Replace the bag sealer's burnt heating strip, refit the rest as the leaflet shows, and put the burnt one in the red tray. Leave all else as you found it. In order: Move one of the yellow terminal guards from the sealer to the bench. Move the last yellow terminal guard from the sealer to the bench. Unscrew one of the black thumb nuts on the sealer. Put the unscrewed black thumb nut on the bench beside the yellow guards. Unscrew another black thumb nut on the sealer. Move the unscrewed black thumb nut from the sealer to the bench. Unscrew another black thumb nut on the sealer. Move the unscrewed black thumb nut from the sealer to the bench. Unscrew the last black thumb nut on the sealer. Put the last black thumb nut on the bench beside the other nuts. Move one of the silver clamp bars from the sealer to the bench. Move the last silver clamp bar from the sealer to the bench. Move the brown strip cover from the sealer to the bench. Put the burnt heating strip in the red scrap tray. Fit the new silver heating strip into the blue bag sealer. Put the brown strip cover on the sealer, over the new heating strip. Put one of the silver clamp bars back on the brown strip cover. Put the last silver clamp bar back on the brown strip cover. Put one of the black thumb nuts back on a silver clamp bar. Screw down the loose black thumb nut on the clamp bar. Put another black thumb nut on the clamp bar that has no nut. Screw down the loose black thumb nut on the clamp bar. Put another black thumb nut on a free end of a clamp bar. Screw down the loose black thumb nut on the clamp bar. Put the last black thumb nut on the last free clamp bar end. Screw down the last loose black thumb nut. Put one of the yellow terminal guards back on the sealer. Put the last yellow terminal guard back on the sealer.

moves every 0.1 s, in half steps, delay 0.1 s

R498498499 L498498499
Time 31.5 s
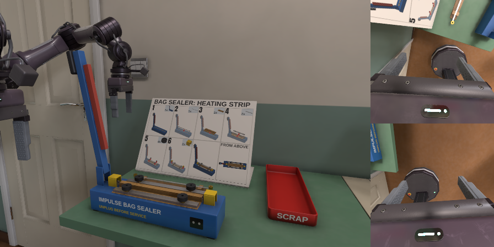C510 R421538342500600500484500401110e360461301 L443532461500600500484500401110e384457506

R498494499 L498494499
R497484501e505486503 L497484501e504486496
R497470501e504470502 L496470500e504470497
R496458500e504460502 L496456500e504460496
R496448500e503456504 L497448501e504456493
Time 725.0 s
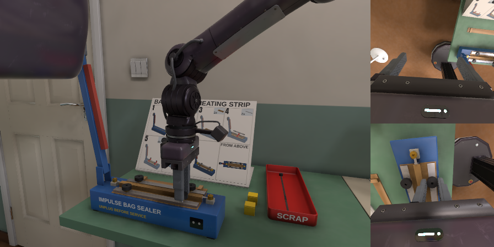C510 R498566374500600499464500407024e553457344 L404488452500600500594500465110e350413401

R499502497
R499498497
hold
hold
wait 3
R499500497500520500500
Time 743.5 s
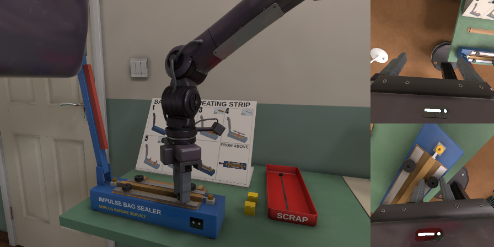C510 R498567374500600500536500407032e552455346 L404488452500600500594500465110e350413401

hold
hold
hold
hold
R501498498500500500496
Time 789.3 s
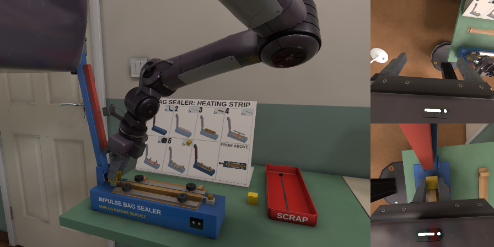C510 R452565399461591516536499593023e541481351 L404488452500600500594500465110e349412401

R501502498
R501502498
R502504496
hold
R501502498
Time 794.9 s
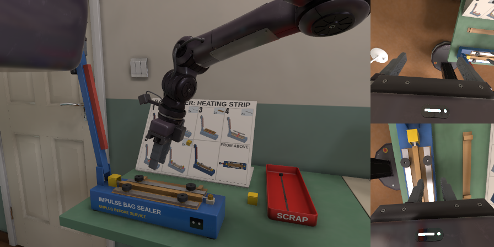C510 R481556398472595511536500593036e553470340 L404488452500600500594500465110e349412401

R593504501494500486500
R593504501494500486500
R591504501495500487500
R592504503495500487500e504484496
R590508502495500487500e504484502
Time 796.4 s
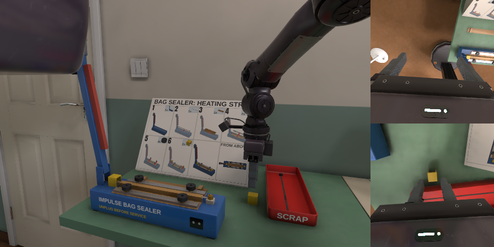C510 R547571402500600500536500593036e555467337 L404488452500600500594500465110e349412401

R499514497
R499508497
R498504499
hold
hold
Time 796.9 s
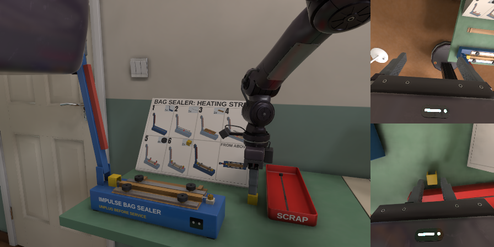C510 R547576402500600500536500593036e554469338 L404488452500600500594500465110e349412401

R499498497
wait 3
R499500497
R499502497
R499504497
R498508499
R498510499
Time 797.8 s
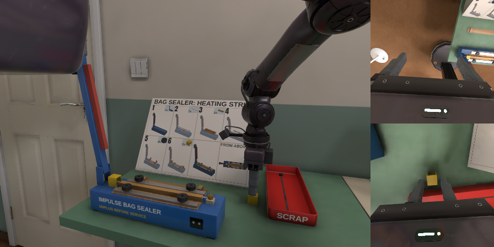C510 R547577402500600500536500593036e554470338 L404488452500600500594500465110e349412401

R501508498
R502508496
R499510497
R497510496501500498500
R497510496
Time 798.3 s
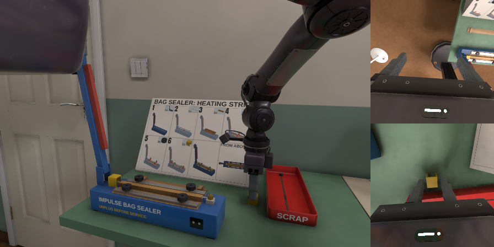C510 R547580402500600500536500593036e553471338 L404488452500600500594500465110e349412401

R499510497
R498508499e492500512
R498506499
hold
R499500497
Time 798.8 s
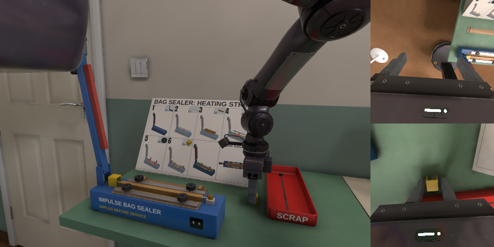C510 R547583402500600500536499593036e552472340 L404488452500600500594500465110e349412401

hold
hold
R499498497500500500495
hold
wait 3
R499498497502500501495
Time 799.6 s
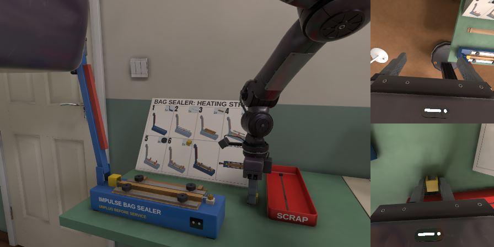C510 R547583402500600500536500593031e552472340 L404488452500600500594500465110e349412401

hold
R499498497500500500495
hold
R498500499500500500495
hold
R499498497500500500495
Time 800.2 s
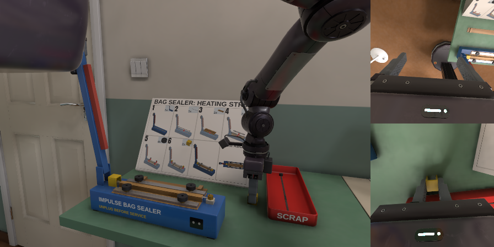C510 R547583402500600501536499593023e553472339 L404488452500600500594500465110e349412401

hold
R499498497500500500504
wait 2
R498492499
R498484499
R501472498
R499462497
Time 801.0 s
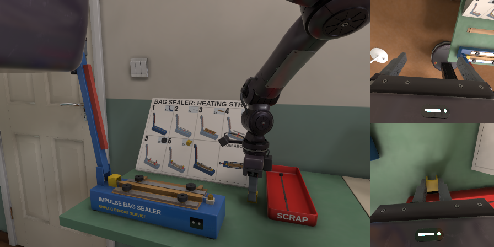C510 R547581401500600500536500593023e553471339 L404488452500600500594500465110e349412401

R491452496
R485446490
R478440485498500499500
R474442480
R465454471
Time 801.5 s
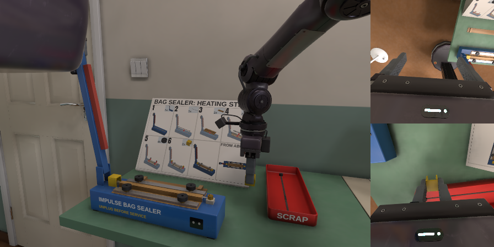C510 R544569400500600501536499593023e556466334 L404488452500600500594500465110e349412401

R452470461
R445482453
R443486449e507494481
R441488448e505494485
R440488450e504498487
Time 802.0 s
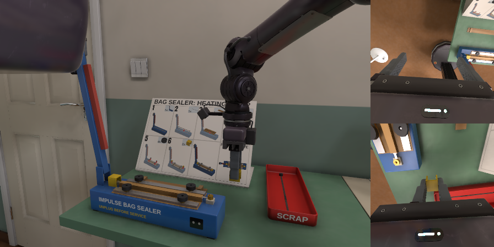C510 R530560388501600501536499593023e559463327 L404488452500600500594500465110e349412401

R445492453e502502492
R451498460e501504498
R458502468
R464504473
R479508483
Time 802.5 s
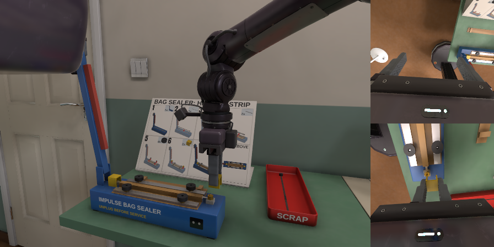C510 R516559377501600500536500593023e560463324 L404488452500600500594500465110e349412401

R490512493
R497510496
R499506497
hold
R499500497
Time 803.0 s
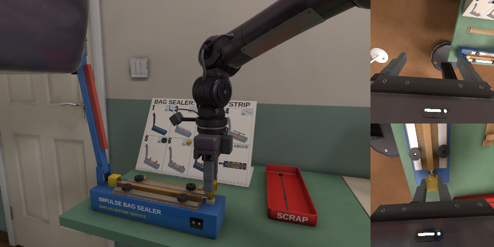C510 R514562376500600500536500593023e560464325 L404488452500600500594500465110e349412401

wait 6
R499500497
hold
hold
R499500497
R499502497
R498504499
R498504499
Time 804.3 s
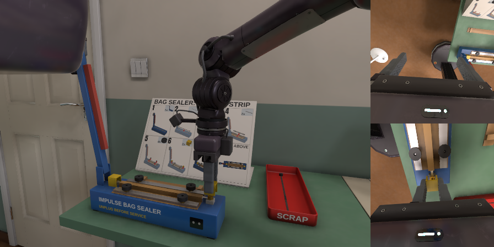C510 R514562375500600500536500593023e559465325 L404488452500600500594500465110e349412401

hold
R499502497
R499502497
R501502498
R500504500
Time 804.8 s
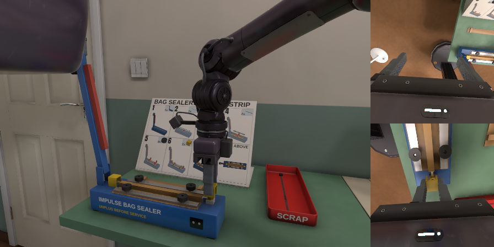C510 R514564375500600500536500593023e559465325 L404488452500600500594500465110e349412401

hold
R498502499
R499502497
R501504498
R501504498
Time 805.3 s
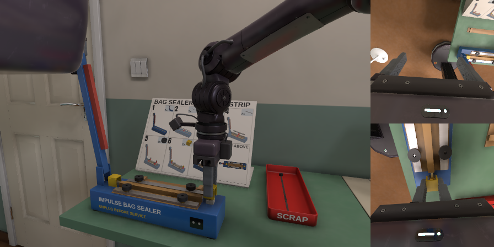C510 R514565375500600500536500593023e559466325 L404488452500600500594500465110e349412401

R499502497
R499502497
R499502497
R498504499
R498504499
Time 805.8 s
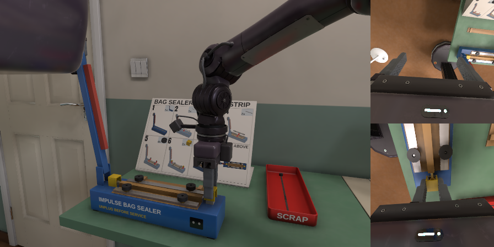C510 R514566375501600500536500593023e559466325 L404488452500600500594500465110e349412401

R499502497
R499502497
R499502497
R499502497
R500504500
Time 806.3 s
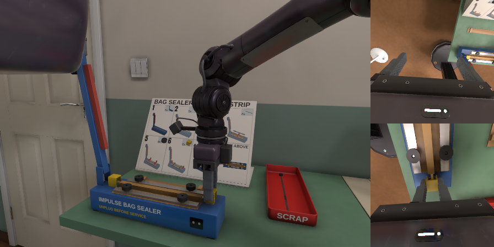C510 R514567375500600500536500593023e559467325 L404488452500600500594500465110e349412401

R500504500
R499502497
R499502497
R499502497
R499504497
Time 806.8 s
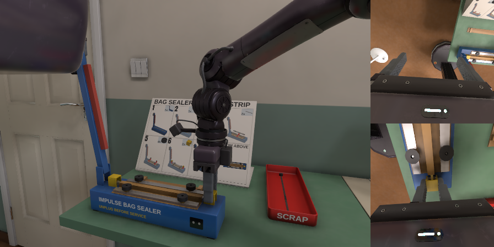C510 R514568375500600500536500593023e559467326 L404488452500600500594500465110e349412401

hold
R499498497
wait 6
R498496499
hold
hold
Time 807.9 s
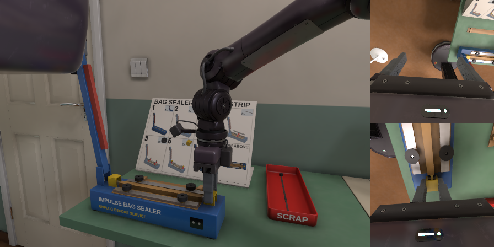C510 R514568375500600500536500593023e559467325 L404488452500600500594500465110e349412401

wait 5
R499498497
hold
R499500497
R499500497500500500515
hold
hold
hold
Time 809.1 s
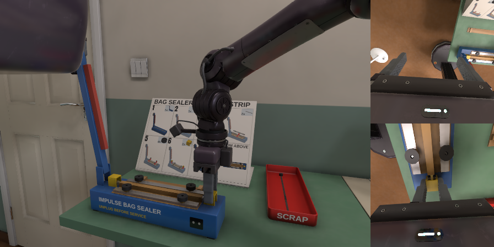C510 R514568375500600501536499593023e559467325 L404488452500600500594500465110e349412401

hold
hold
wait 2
R498494499
R498490499
R500484500
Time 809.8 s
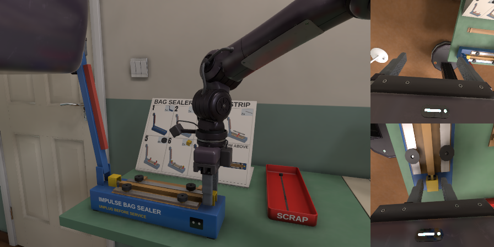C510 R514568375500600500536500593038e559467325 L404488452500600500594500465110e349412401

R501478498
R499474497
R499472497500500500503
R501468498
R502460501500500500520
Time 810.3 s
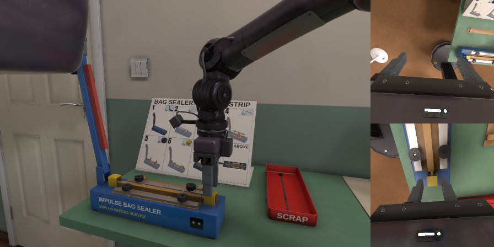C510 R514563375500600500536500593038e560465324 L404488452500600500594500465110e349412401

R504446502e505474498
R505432503500500500520e505458498
R506424501e504448500
R506422501500500500515e504444497
R508424502e500448496
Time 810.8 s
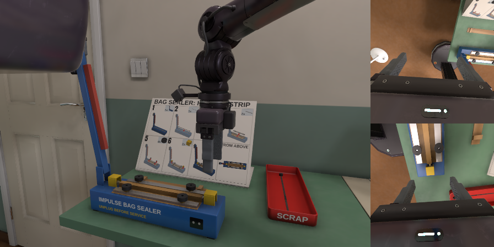C510 R516546376500600501536499593076e561456322 L404488452500600500594500465110e349412401

R509424504499500502510e496444498
R510426503e496448496
R509424504500500500509e494446495
R510428503e492448494
R509434504500500500503e489452495
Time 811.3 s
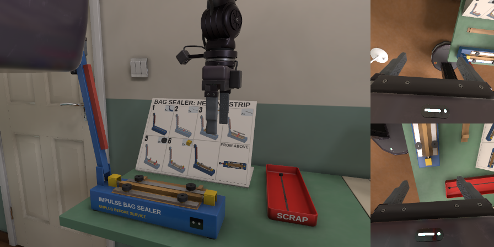C510 R518525378500600501536499593107e560441319 L404488452500600500594500465110e349412401

R505450503e490464497
R504468500e493478501
R503486499
hold
R499498497
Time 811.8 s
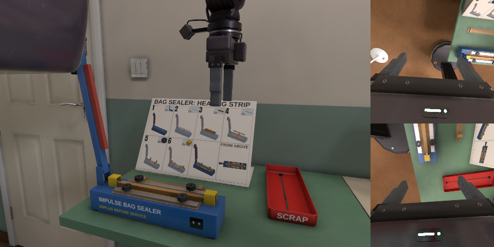C510 R520513379500600501536499593110e559433317 L404488452500600500594500465110e349412401

hold
hold
hold
hold
hold
